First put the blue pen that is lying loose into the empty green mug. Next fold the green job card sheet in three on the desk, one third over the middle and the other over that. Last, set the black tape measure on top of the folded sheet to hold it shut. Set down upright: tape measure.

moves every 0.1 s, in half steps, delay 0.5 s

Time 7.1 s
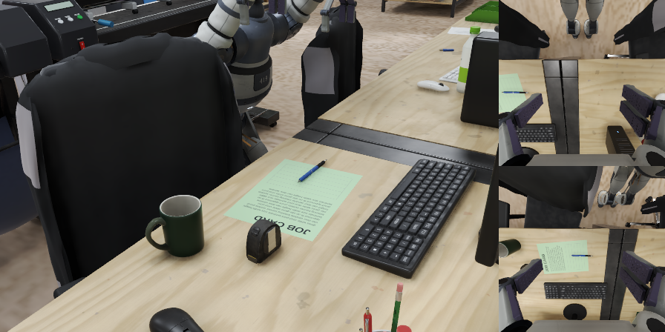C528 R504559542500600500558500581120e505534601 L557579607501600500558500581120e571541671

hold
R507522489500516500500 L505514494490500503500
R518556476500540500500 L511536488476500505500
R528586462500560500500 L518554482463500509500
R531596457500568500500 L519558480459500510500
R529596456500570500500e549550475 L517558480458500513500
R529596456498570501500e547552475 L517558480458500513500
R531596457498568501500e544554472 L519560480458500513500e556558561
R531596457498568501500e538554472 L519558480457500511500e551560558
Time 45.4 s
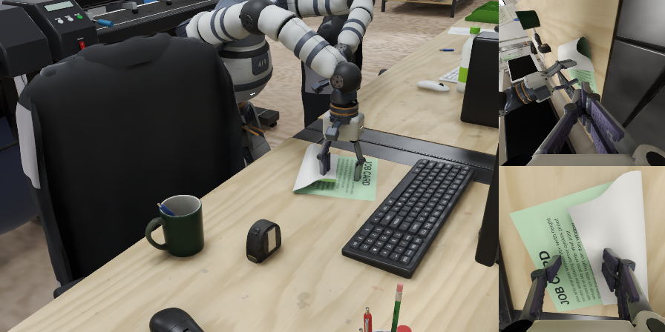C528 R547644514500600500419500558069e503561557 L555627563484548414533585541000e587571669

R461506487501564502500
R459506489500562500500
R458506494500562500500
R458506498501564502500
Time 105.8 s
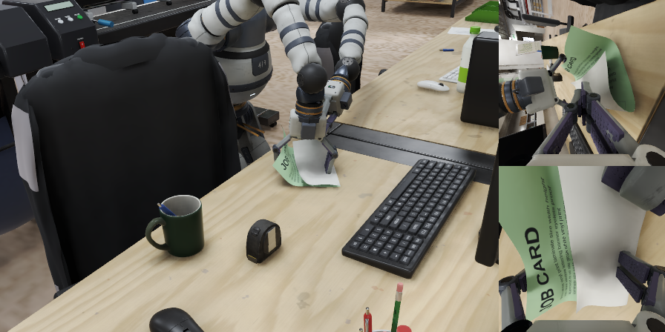C528 R526647524492600500600509495115e508546571 L537632545456545423522589540000e575576650

hold
R496508499501500504500
hold
hold
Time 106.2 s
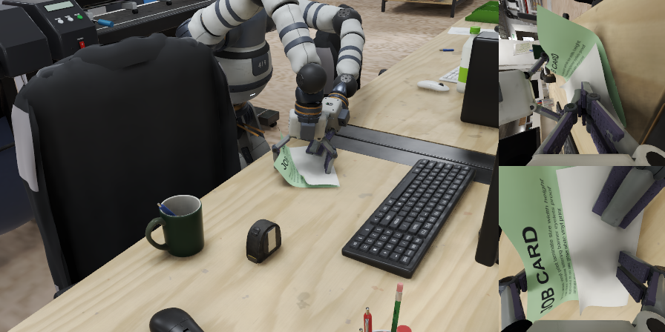C528 R526646524492600500600508495115e508546571 L536643543456545422522589539000e572586647

hold
hold
R496488499500498492490
R493470498500496479490
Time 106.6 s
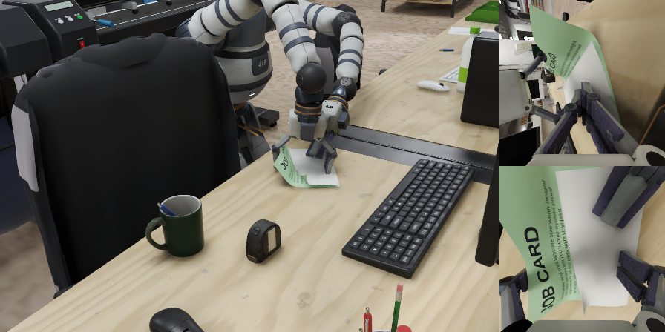C528 R526646524492600500600508495115e507546571 L536644543456544422522590538000e572589647

R482456495498496465490
R468458497499496463460
R452472500498498473460
R444486502502500491460
R442502503501500510460
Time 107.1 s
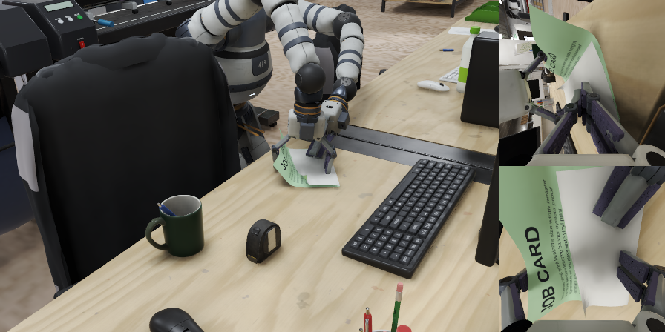C528 R525646525495600500600505495114e504542570 L536644543456544422522590538000e572589647

R456508501501500518461
hold
hold
R499502498
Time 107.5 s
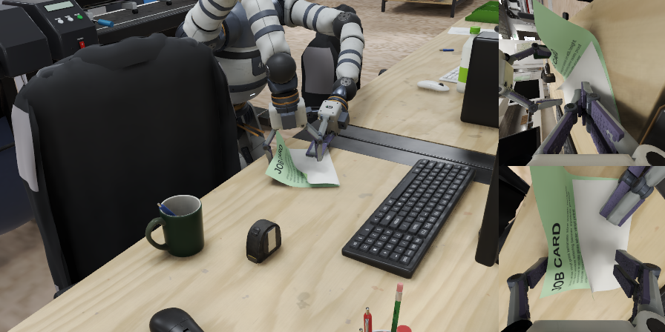C528 R519639524516599499599484498087e487533566 L536644543456544422522590538000e572589647

R499502498500500500500 L499502498500500500500
hold
R502500499
L500502500
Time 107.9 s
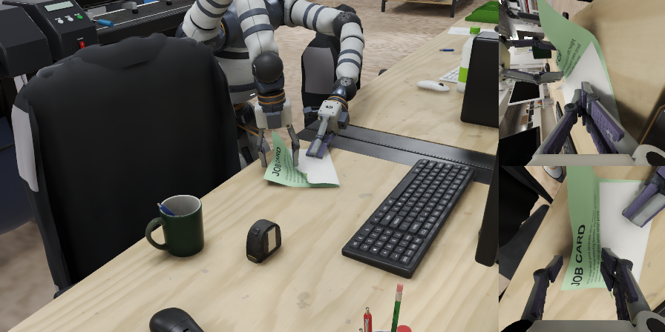C528 R512639525509600499600491498058e488533567 L536644543456544422522590538000e572589647

hold
R498504501501500502500
R494514500501500518500 L500506500502500499500
R489524499503500532500 L500512500504500499500
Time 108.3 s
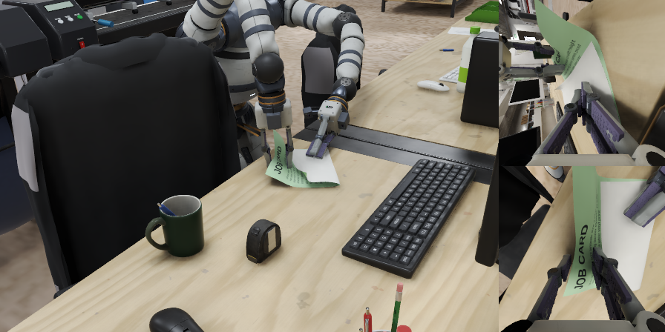C528 R511640525509600499600491498036e489533567 L536644542456543421522590538000e572589647

R493526498502500541500
R498522499502500535500 L501512502504500501500
R502516499501500523500 L501508502
L502504501
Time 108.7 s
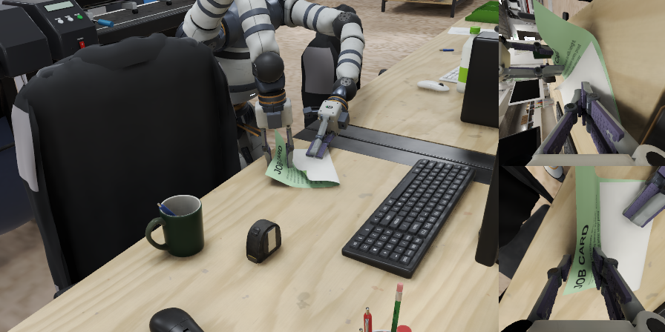C528 R512639525508600499600492498036e489532567 L536644542456544422522590538000e572589647

L510504499502502499500
L520504498502506499500
L529504498502506499500
L533504498502506499500
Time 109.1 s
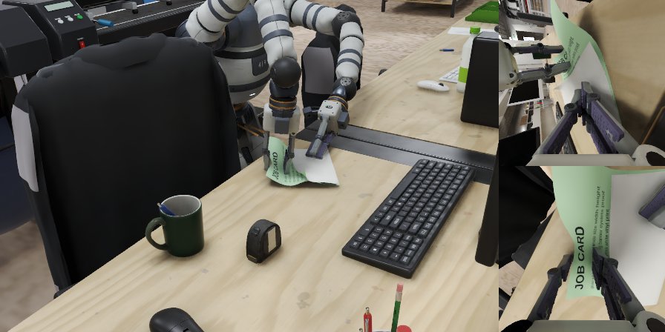C528 R510643525487599501599513498036e502540571 L536644542456544422522590539000e572588646

hold
L514504498
hold
hold
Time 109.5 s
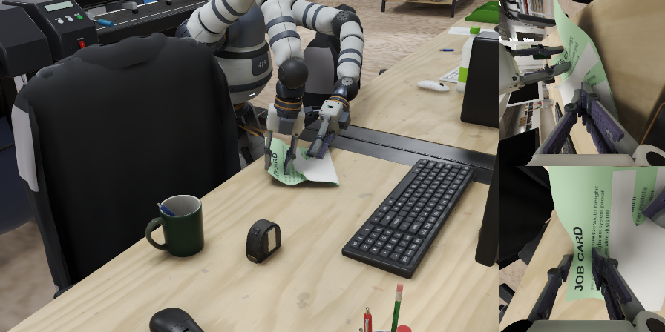C528 R511643525483599500599517498036e504541572 L537644542454545423522589539000e571588646

hold
hold
L498492499
L487478498
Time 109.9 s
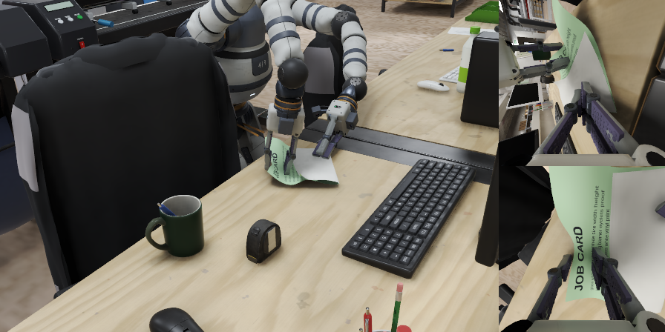C528 R511643525484599501599516498036e504541572 L540644542452545425523589538000e571588646

L472468498
L464468498
L466478500
L479490500
L493512498
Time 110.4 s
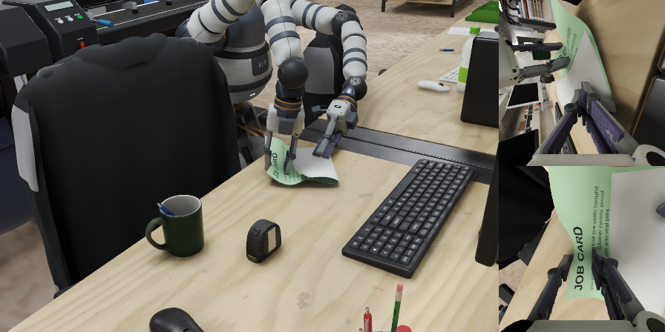C528 R511643525483599501599517498036e504541572 L540642542452545425523589539000e571586646

L502528499
L508536500
L508534500
L506526498
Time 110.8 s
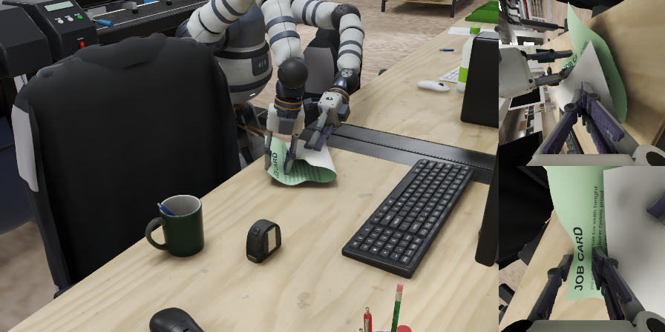C528 R511643525483599500599517498036e504541572 L534638542453546425524589539000e571582645

L502520499
L502514499
hold
hold
